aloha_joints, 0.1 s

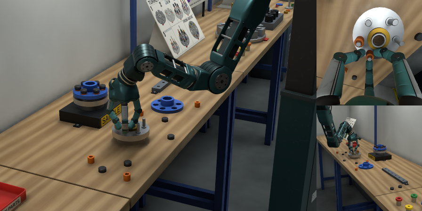R joints -65 22 98 -31 -93 -136, 318 384 64, 0 0 -100, -98 -21 0, 23, tips 0 -19 153, 18 10 153, -17 10 153. Torso joints 725. Base. Camera -645 1513 760, 55 -74 -39, -80 -60 1
[-1.142, 0.386, 1.702, -0.542, -1.616, -2.372, 0.16, 0.000, -0.019, 0.153, 0.018, 0.010, 0.153, -0.017, 0.010, 0.153, 0.725, 0.000, 0.000, 0.000]

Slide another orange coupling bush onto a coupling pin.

[-1.140, 0.394, 1.722, -0.542, -1.640, -2.388, 0.18, 0.000, -0.021, 0.153, 0.020, 0.011, 0.153, -0.019, 0.011, 0.153, 0.725, 0.000, 0.000, 0.000]
